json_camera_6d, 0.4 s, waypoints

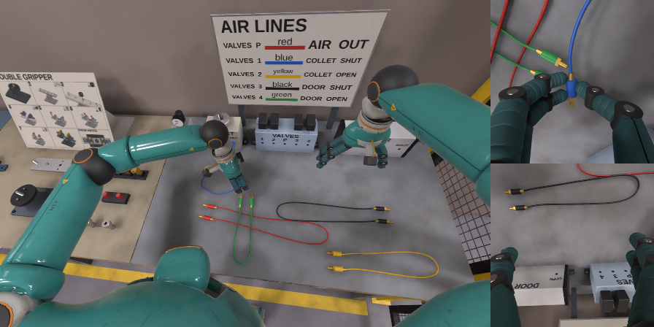R 266 -4 589, 8 52 85, -99 -6 14, 126, tips 0 -75 146, 12 74 147, -12 74 147. L -16 65 762, 26 59 77, -30 -71 64, 8, tips 0 12 146, 12 -14 146, -12 -12 146. Base. Camera 732, -8 -53 -85
{"right": {"position": [0.266, -0.004, 0.589], "rotation": [-0.124, 0.850, -0.512, -0.989, -0.062, 0.137], "gripper": 0.126, "thumb": [0.000, -0.075, 0.146], "index": [0.012, 0.074, 0.147], "middle": [-0.012, 0.074, 0.147]}, "left": {"position": [-0.016, 0.065, 0.762], "rotation": [-0.918, 0.395, 0.010, -0.298, -0.707, 0.641], "gripper": 0.008, "thumb": [0.000, 0.012, 0.146], "index": [0.012, -0.014, 0.146], "middle": [-0.012, -0.012, 0.146]}, "base": [0.000, 0.000, 0.000]}

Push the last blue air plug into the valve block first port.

{"right": {"position": [0.266, -0.004, 0.589], "rotation": [-0.124, 0.850, -0.512, -0.989, -0.062, 0.137], "gripper": 0.126, "thumb": [0.000, -0.075, 0.146], "index": [0.012, 0.074, 0.147], "middle": [-0.012, 0.074, 0.147]}, "left": {"position": [0.014, 0.021, 0.777], "rotation": [-0.648, 0.732, -0.211, -0.651, -0.388, 0.653], "gripper": 0.000, "thumb": [0.000, 0.008, 0.144], "index": [0.012, -0.010, 0.146], "middle": [-0.012, -0.009, 0.145]}, "base": [0.000, 0.000, 0.000]}
